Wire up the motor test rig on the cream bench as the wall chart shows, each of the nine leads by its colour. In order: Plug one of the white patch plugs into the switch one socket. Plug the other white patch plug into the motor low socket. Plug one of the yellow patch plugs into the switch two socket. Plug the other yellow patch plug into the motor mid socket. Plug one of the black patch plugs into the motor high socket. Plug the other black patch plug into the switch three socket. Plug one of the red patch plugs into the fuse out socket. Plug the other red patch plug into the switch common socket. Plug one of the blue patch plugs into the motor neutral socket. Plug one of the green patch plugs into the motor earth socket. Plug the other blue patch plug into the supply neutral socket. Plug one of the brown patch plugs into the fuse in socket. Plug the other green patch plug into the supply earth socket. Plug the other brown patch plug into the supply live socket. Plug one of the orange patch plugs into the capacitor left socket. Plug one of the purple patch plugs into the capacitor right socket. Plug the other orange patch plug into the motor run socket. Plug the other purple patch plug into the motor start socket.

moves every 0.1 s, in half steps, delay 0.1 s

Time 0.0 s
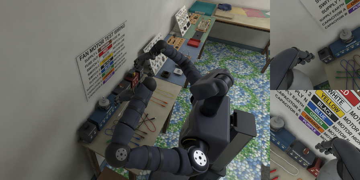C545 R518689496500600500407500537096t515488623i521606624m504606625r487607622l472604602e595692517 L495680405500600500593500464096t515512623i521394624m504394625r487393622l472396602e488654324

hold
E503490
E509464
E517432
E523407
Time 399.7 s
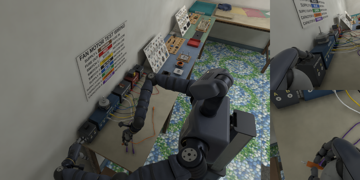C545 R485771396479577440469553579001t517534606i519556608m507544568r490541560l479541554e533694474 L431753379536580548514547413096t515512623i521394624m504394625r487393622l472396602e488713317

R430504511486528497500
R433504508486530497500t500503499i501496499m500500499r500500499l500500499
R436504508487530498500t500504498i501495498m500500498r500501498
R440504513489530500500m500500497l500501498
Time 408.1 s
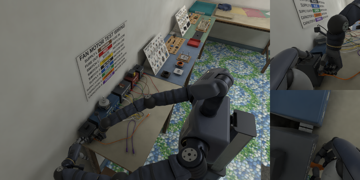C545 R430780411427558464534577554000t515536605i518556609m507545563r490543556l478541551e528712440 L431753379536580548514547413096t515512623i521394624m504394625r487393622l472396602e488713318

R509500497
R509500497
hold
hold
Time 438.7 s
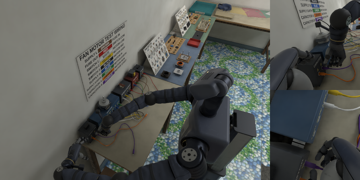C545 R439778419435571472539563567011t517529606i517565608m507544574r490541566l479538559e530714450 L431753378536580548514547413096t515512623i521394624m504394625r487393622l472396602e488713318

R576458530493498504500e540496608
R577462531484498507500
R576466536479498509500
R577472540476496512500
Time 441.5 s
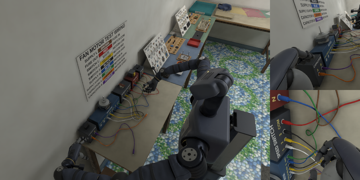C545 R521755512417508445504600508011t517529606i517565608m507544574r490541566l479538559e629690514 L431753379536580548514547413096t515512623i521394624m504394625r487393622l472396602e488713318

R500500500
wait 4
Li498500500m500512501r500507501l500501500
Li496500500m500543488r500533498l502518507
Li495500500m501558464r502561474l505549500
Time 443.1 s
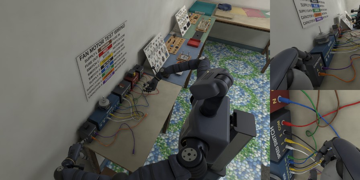C545 R521755512417508445504600507011t517529606i517565608m507544574r490541566l479538559e629690514 L431753379535580548514547413069t515511623i515397624m506456575r490460567l479461561e489714316

L557506531496482498500t500489498i499514492
L566508537494480500500t500489491i500514486
L571512543493478498500t501487483i501512483
L574514548493478498500t500490485i501510490e528498445
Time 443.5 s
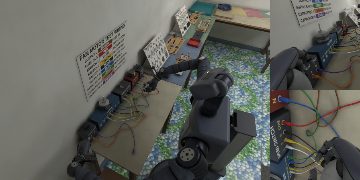C545 R521755512417508445504600508011t517529606i517565608m507544574r490541566l479538559e629690514 L442755386530582549525543413042t515494622i515417618m506456574r490460566l479461560e497719299

L575516553493478498500t500489490i501510496e519490459
L575516553494478497500t500489496i501510499e509486472
L574516554494480497500t502490499i501505500
L570512555493480496500t502492500i501505500
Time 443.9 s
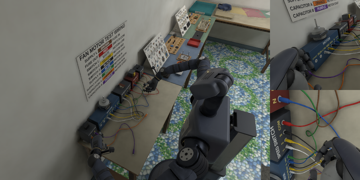C545 R521755512417508445504600507011t517529606i517565608m507544574r490541566l479538559e629690514 L458759397523584548540537416022t516480607i517430608m506456574r490460566l479461560e501718290

L561508552494482497500t500500499i501504498m500500499r500500499l500500499
L551508545496486496500t499504500i500503500m500501500r499500500l500501500
L551510542496488496500t499500500m500500501r499500500l500501500e498524521
L556512549493486496500t501497500m500500501r500500501l500500501e515566530
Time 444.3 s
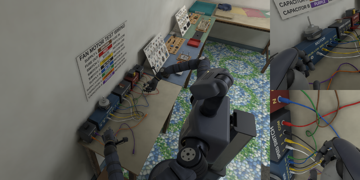C545 R521755512417508445504600507011t517529606i517565608m507544574r490541566l479538559e629690514 L471761408519586547552532421015t517475606i518435607m506457574r490460566l479461559e497712291

L560514556493484496500t501496500e523584542
L562512559493482496500t501496499i501505498m500500499r501500499l501499499e524580551
L565512559494482494500t501490496i502511495m500500497r500500497l501500497
L564514561494484494500t500498499i500502499m500500499r500500499l500500499
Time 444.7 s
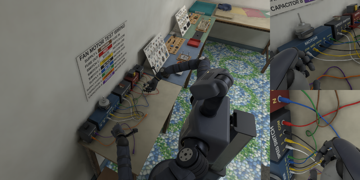C545 R521755512417508445504600508011t517529606i517565608m507544574r490541566l479538559e629690514 L485764420518588545561526425011t517472606i518436608m506457574r490460566l478461560e501728300

L564518561493484496500t500502501i499495502m500500501r500500501l500500501
L564518561493486496500
L562520562494486494500
L561520564496488496500i500499500e531540578
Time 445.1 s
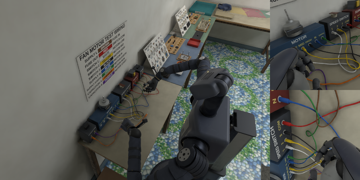C545 R521755512417508445504600508011t517529606i517565608m507544574r490541566l479538559e629690514 L499768434516589543571520432009t518470606i518436608m506457574r490460566l479461559e507742316

L559522565496490496500e532534580
L555526566496490496500e532526580
L554532568496490496500e529518577
L549538566497492497500e535516574
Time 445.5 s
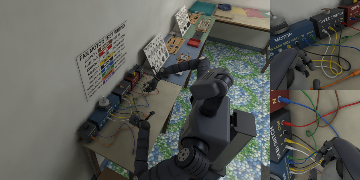C545 R521755512417508445504600508011t517529606i517565608m507544574r490541566l479538559e629690514 L511773448516589542577515438010t518471606i518435608m506457574r490460566l479461560e514750333

L548540565497492497500e542516570
L541538557497494497500
L533532546499496499500
L525524532e518502533
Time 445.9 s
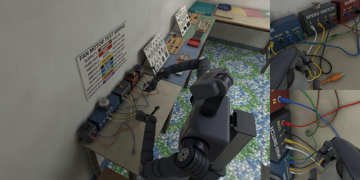C545 R521755512417508445504600507011t517529606i517565608m507544574r490541566l479538559e629689514 L521781462516590540581511442010t518471606i518435608m506457574r490460566l479461560e522753349

L514514520500498500500e502496523
L504506510e498496513
hold
hold
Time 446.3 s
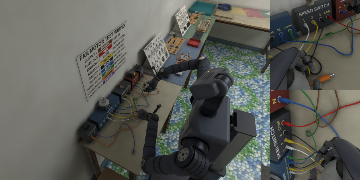C545 R521755512417508445504600507011t517529606i517565608m507544574r490541566l479538559e629690514 L525785468516590540582511443010t518471606i518435608m506457574r490460566l479461560e525753354

hold
L503504503e497496503
L506512506e494494506
L507514507e493492507
L506514506e491492508
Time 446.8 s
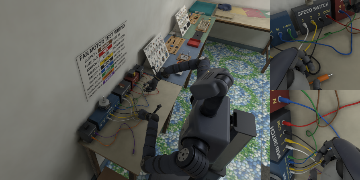C545 R521755512417508445504600508011t517529606i517565608m507544574r490541566l479538559e629689514 L526786468516590540582511443010t518471606i518435608m506457574r490460566l479461560e524752355

L506514506e493492510
L506514506e494494508
hold
hold
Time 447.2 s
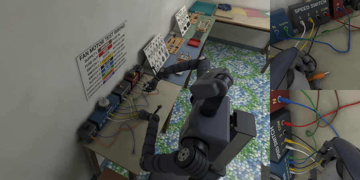C545 R521755512417508445504600507011t517529606i517565608m507544574r490541566l479538559e629690514 L527789470516590540582511443010t518471606i518435608m506457574r490460566l479461560e523750357

hold
L500500500
hold
L500502500e494496503
L500504500e489492503
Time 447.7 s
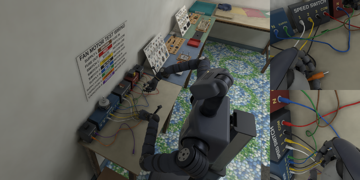C545 R521755512417508445504600507011t517529606i517565608m507544574r490541566l479538559e629690514 L527790470516590540582511443010t518471606i518435608m506457574r490460566l479461560e522750357

L499506499e487490501
L500506497e490490501
L500506497e493494501
L499506499
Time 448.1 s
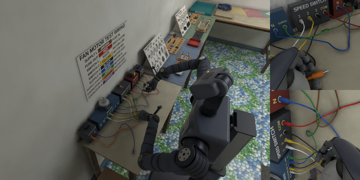C545 R521755512417508445504600507011t517529606i517565608m507544574r490541566l479538559e629689514 L527791470516590540582511443010t518471606i518435608m506457574r490460566l479461560e520748357

L500506500
L500506500
L500500500
hold
Lt499500501
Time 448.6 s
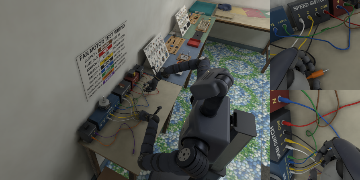C545 R521755512417508445504600508011t517529606i517565608m507544574r490541566l479538559e629689514 L527792470516590540582511443010t518471606i518435608m506457574r490460566l479461560e520748357

hold
hold
hold
L500502500497500494500
L501502501495500491500
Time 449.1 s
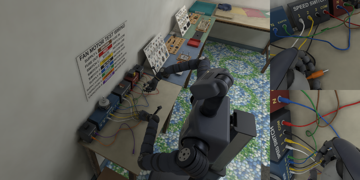C545 R521755512417508445504600507011t517529606i517565608m507544574r490541566l479538559e629690514 L527792470516590540582511443010t518471606i518435608m506457574r490460566l479461560e520748357

hold
Lt500501501
hold
Lt500502501
Lt500497500i500504500
Lt500495500i500505500
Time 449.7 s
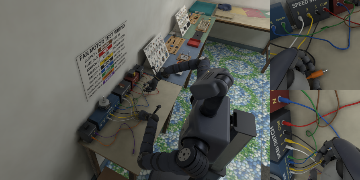C545 R521755512417508445504600507011t517529606i517565608m507544574r490541566l479538559e629690514 L527792470520590538582506443010t517471606i518435607m506457574r490460566l479461560e520747358

Lt500496500
L500500500t500497500i501505500
Li501505500
Lt500499500i501505500
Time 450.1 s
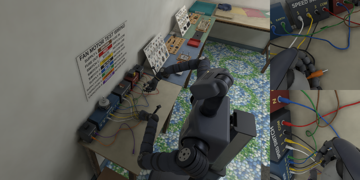C545 R521755512417508445504600507011t517529606i517565608m507544574r490541566l479538559e629690514 L527792470520590538582506443003t518466606i518440608m506457574r490460566l479461560e520748358

Lt500501500i500501500
Lt500499499i500503499m500500499r500500499l500500499
Lt500496498i500504498m500500497r500500497l500500497
L500502500l501500497
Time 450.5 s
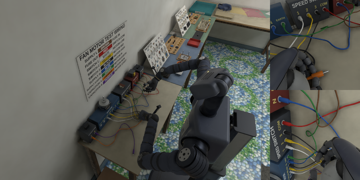C545 R521755512417508445504600507011t517529606i517565608m507544574r490541566l479538559e629690514 L527792470520590538582506443002t517466607i519443608m506457574r490460566l479461560e520748358

Li501504498m500500497r500500497
L501504499m500500497r500500497l501499498
Lm500500497l500500498
Lm500500497r500500497l500500498
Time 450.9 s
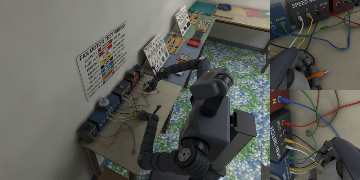C545 R521755512417508445504600507011t517529606i517565608m507544574r490541566l479538559e629689514 L527792470519590538582506443000t517465606i519444608m506457570r490460562l479460556e520748358

L499502499m500500497l500500498
hold
Lm500499498r500499498l500499498
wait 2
Lt501495498i501505498m500499498r499499499l500499499
hold
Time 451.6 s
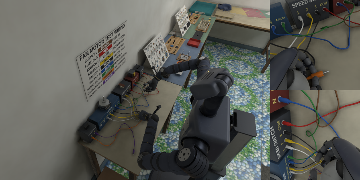C545 R521755512417508445504600507011t517529606i517565608m507544574r490541566l479538559e629690514 L527792470520590538582506443001t518465606i519444608m506456565r491459558l479459552e520748358

L500496500r500499499l500499499e493494501
L501488499t500495498m500500499r500499499e486488503
L499480499e482484504
L499482499e482484504
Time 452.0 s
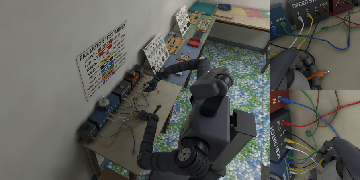C545 R521755512417508445504600507011t517529606i517565608m507544574r490541566l479538559e629689514 L527791470519590538582506443001t518465606i519444608m506455563r490458557l478458551e518746358

L500488500
hold
hold
hold
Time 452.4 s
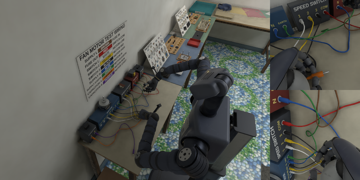C545 R521755512417508445504600507011t517529606i517565608m507544574r490541566l479538559e629690514 L527788470520590538582506443001t517465606i519444608m506455563r490458557l478458551e516744359

L494492497500492500500t501494498i501506497r500499499
L487484495499484499500
L483474494499478499500
L480468491499472496500e494490511
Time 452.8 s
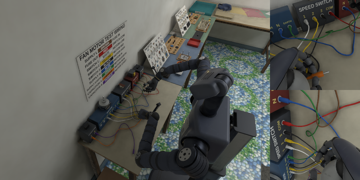C545 R521755512417508445504600507011t517529606i517565608m507544574r490541566l479538559e629689514 L525786469517591539586505450000t518465606i520444608m506455563r490457556l478458551e516745359

L478468488499468496500e483478514
L473470487497468497500e480474517
L472474485497468497500e483476514
L469480482499468496500e488484511
